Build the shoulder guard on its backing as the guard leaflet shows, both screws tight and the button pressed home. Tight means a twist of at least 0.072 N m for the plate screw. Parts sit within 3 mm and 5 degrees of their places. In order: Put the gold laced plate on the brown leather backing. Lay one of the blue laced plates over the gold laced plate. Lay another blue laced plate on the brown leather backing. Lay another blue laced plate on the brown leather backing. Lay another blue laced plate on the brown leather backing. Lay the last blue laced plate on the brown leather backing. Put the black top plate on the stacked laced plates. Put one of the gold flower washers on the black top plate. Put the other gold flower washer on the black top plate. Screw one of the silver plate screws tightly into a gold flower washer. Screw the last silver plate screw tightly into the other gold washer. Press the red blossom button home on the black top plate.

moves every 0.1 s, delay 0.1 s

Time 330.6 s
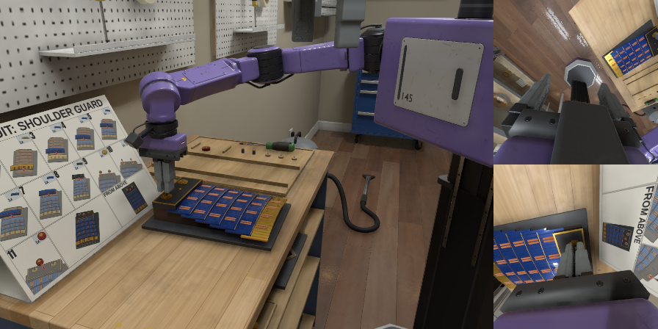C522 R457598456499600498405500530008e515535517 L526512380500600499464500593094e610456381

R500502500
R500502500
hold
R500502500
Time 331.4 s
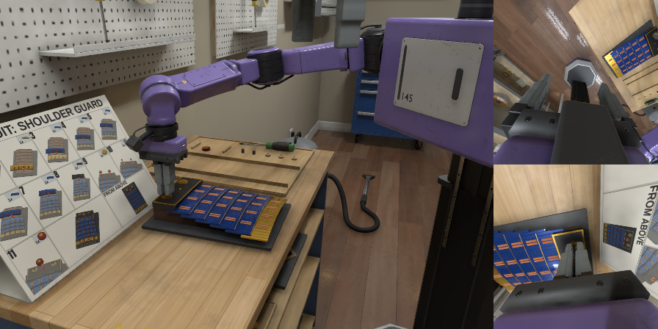C522 R456600456499600498405500530008e515535517 L526512379500600499464500593094e610456381

R500502500
hold
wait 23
R500501500500503500500
R500501500500509500500
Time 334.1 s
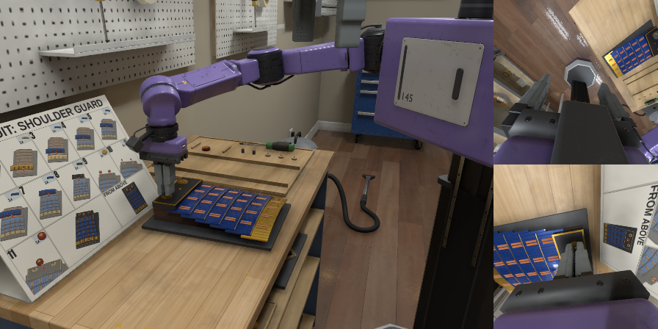C522 R457600456499600498405500530008e515536517 L526512379500600499464500593094e610456381

R500501500500515500500
R500501500500518500500
R500501500500519500500
R500501500500519500500
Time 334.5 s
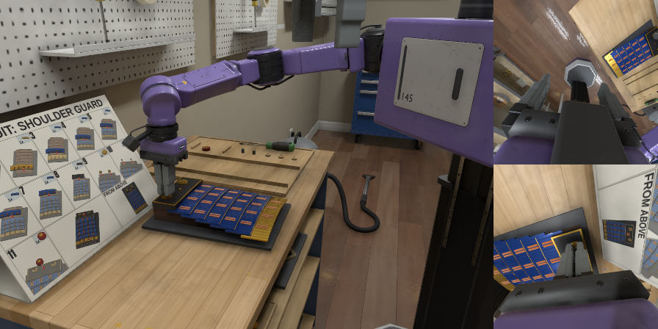C522 R457600456499600498410500543008e515536517 L526512379500600499464500593094e610456381

R500501500500519500500
R500501500500519500500
R500501500500519499500
R500501500500519499500
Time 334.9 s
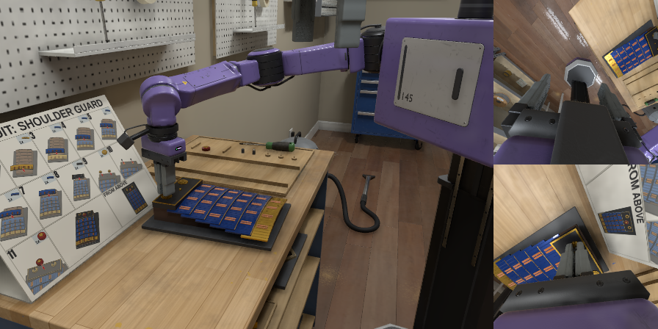C522 R457600457499600499423500563008e515536517 L526512379500600499464500593094e610456381

R500501500500518500500
R500501500500518500500
R500501500500519500500
R500501500500519500500
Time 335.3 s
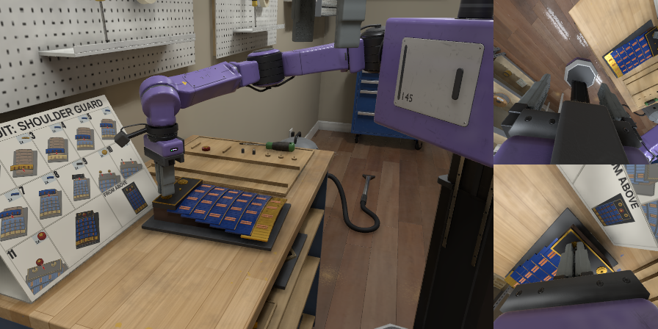C522 R457600456499600499439500579008e515537516 L526512379500600499464500593094e610456381

R500501500500519500500
R500501500500519500500
R500501500500519500500
R500501500500519500500
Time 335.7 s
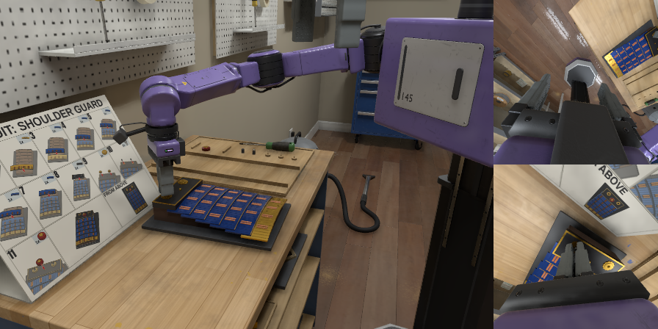C522 R457600456499600499459500591008e515537516 L526512379500600499464500593094e610456381

R500501500499515500500
R500501500499509500500
R500501500500504500500
hold
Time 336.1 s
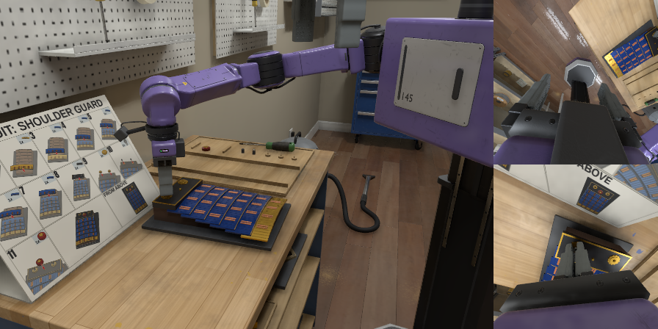C522 R457600456498600499477501597008e515538517 L526512379500600499464500593094e610456381

hold
R500501500500501500500
R500501500500514500500
R500501500500529500500
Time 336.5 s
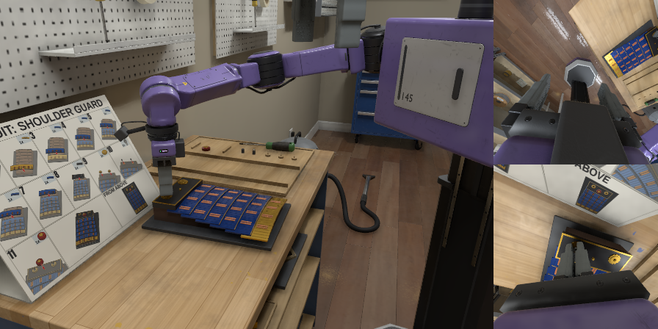C522 R457600456498600499479500598008e515538516 L526512379500600499464500593094e610456381

R500501500500541500500
R500501500499545500500
R500501500499546500500
R500501500499546499500
